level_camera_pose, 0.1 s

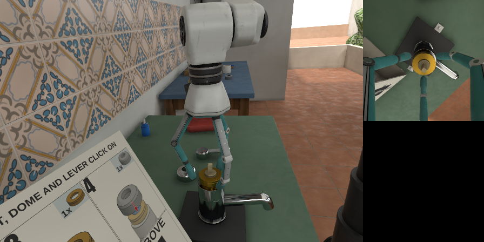R 37 301 410, 0 100 0, 99 -1 -14, 60, tips 0 -36 200, 31 19 199, -32 19 200. Base. Camera 426, -3 39 92, 100 8 0
R509575352500600500599499486060t500500500i500500500m500500500 B500500500

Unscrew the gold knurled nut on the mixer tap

R509575353500600500574500433061m500501500
